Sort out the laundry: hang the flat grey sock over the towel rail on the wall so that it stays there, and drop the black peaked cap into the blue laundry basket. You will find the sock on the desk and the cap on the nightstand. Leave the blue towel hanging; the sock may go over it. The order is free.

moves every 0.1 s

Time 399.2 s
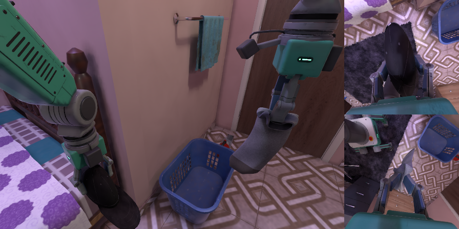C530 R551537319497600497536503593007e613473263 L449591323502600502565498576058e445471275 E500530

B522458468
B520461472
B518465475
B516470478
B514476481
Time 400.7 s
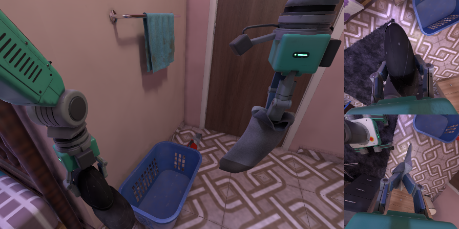C531 R547537317497600497536503593007e603470259 L445590320502600502565497576058e434468268 E500530

hold
hold
R499501498 L499501498
hold
hold
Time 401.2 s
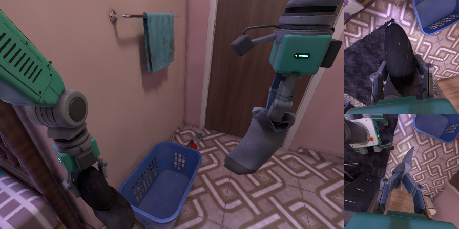C531 R547537316497600497536503593007e604470259 L445590320502600502565497576058e434468268 E500530

hold
hold
hold
hold
hold
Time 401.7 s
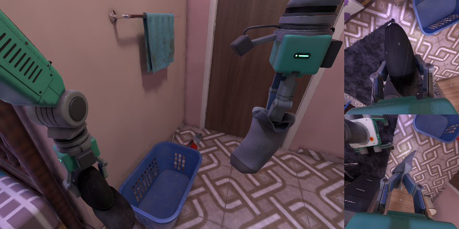C531 R547537316497600497536503593007e604470259 L445590320502600502565497576058e434468268 E500530

hold
hold
hold
hold
hold
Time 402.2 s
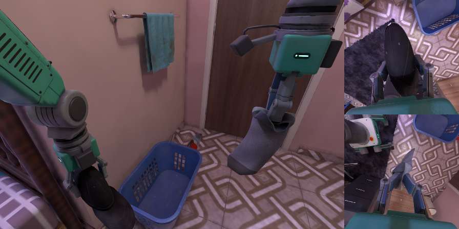C531 R547537316497600497536503593007e603470259 L445590320502600502565497576058e434468268 E500530

hold
hold
hold
hold
hold
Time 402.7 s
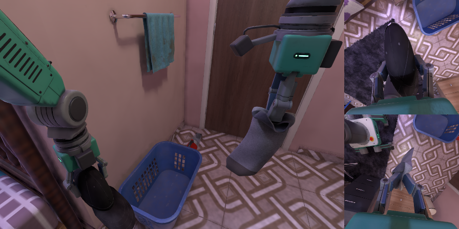C531 R547537316497600497536503593007e604470259 L445590320502600502565497576058e434468268 E500530

hold
hold
hold
hold
hold
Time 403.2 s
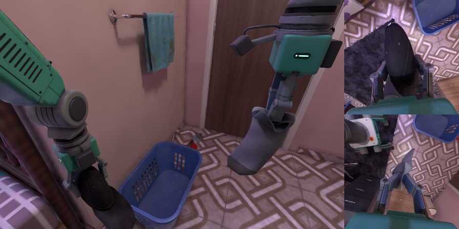C531 R547537316497600497536503593007e604470259 L445590320502600502565497576058e434468268 E500530

hold
hold
hold
hold
hold
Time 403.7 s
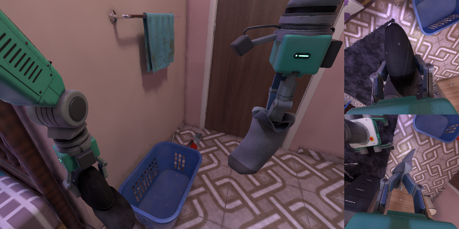C531 R547537316497600497536503593007e604470259 L445590320502600502565497576058e434468268 E500530

hold
hold
hold
hold
hold
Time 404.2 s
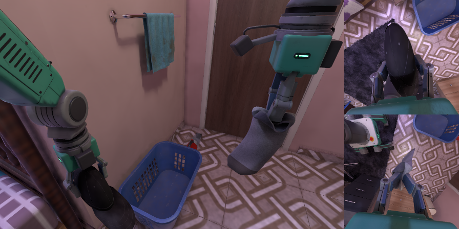C531 R547537316497600497536503593007e604470259 L445590320502600502565497576058e434468268 E500530

hold
hold
hold
hold
hold
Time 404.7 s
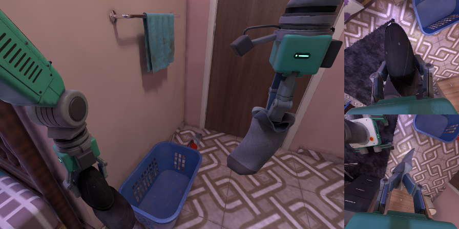C531 R547537316497600497536503593007e604470259 L445590320502600502565497576058e434468268 E500530

B501497502
B503492506
B506486511
B509481516
B512475521
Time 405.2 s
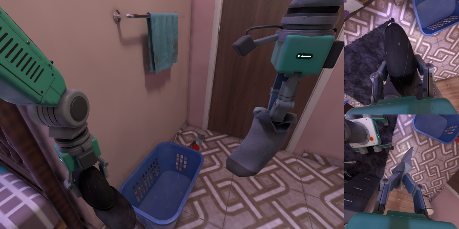C531 R548537316498600498536503593007e606471259 L446590320502600502565497576058e437468268 E500530

B515470526
B517465530
B520461534
B522457538
B524453542
